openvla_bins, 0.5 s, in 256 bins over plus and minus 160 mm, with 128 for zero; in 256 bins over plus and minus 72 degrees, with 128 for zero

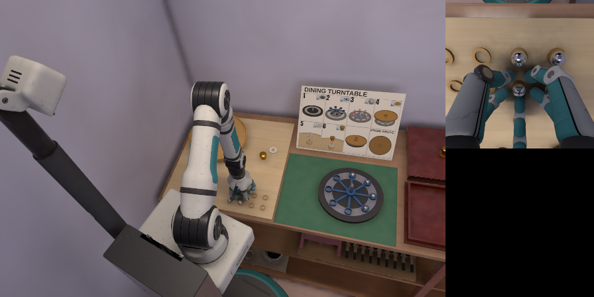R 88 195 1544, 16 61 78, -32 -71 63, 34, tips 0 -25 147, 24 -8 147, 14 20 147, -15 21 147, -24 -8 147. Base. Camera 1352, -17 -61 -78

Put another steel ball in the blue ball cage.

128 129 128 128 128 128 25 128 136 128 120 130 129 124 121 128 132 123 128 135 131 128 128 128 128
